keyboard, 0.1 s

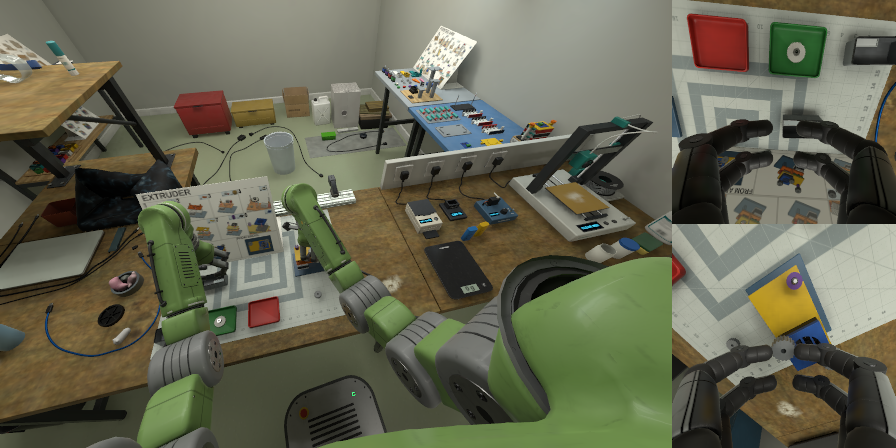R -64 678 424, 13 99 -4, 27 0 96, 20, tips 18 -18 130, 18 18 130, -18 16 130, -18 -16 130. L -385 650 333, 0 100 0, -96 0 -28, 22, tips 18 19 131, 18 -19 130, -18 -19 130, -18 18 130. Base. Camera 787, 0 78 63, 100 0 0

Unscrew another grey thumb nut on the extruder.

R> w1 q3 x16
